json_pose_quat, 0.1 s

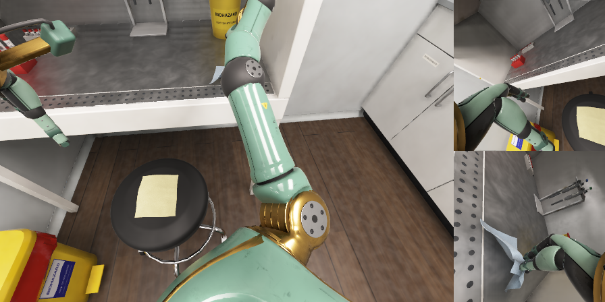R 438 -537 900, -3 -32 -95, 98 -18 3, 0, tips 14 37 105, 19 47 107, 3 39 106. L 431 -42 1004, 0 0 -100, -100 0 0, 81, tips 13 10 103, 18 -89 104, 3 -89 105. Camera 101 -60 1210, 36 -45 -82, -78 -63 0
{"right": {"position": [0.438, -0.537, 0.900], "rotation": [0.117, 0.759, 0.630, -0.115], "gripper": 0.000, "thumb": [0.014, 0.037, 0.105], "index": [0.019, 0.047, 0.107], "middle": [0.003, 0.039, 0.106]}, "left": {"position": [0.431, -0.042, 1.004], "rotation": [0.000, 0.707, -0.707, -0.001], "gripper": 0.081, "thumb": [0.013, 0.010, 0.103], "index": [0.018, -0.089, 0.104], "middle": [0.003, -0.089, 0.105]}}

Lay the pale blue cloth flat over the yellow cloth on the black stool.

{"right": {"position": [0.430, -0.515, 0.928], "rotation": [0.107, 0.750, 0.643, -0.109], "thumb": [0.014, 0.050, 0.101], "index": [0.017, 0.036, 0.103], "middle": [0.004, 0.035, 0.104]}, "left": {"position": [0.431, -0.043, 1.004]}}
